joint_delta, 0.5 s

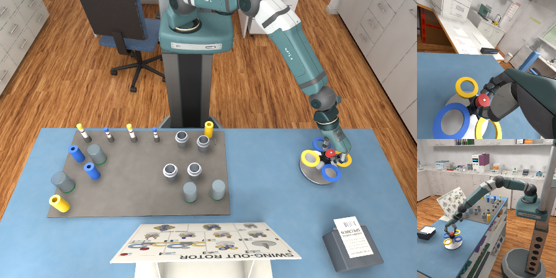R joints -43 63 62 16 15, 591 532 121, -8 14 -99, 86 52 0, 26, tips 11 24 123, 23 65 126, 4 65 124. Torso joints 748. Base. Camera 1039 51 862, -56 5 -83, 2 100 4

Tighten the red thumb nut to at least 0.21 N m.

R490509471527306519t503493501i499512500m500511501
